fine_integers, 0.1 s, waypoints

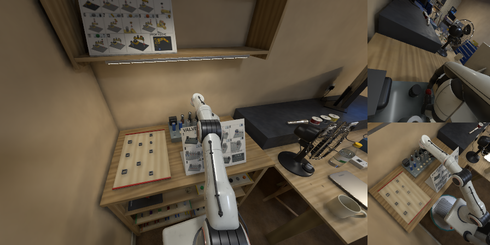R 715 -296 875, 0 1 -100, -57 -82 -1, 7, tips 24 46 155, 27 85 157, 9 62 91, -14 59 81, -31 59 73. Base. Camera 26 132 1545, 77 -21 -61, -27 -96 0
71522,-29629,87542,-29900,9409,-43,671,2408,4566,15466,2716,8536,15717,897,6197,9066,-1437,5882,8064,-3065,5881,7299,0,0,0

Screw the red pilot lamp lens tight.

71564,-29718,87517,-29845,9773,-33,0,2643,6431,14625,2923,6648,14655,896,6400,8972,-1430,6072,7959,-3002,5880,7267,11,-1,10
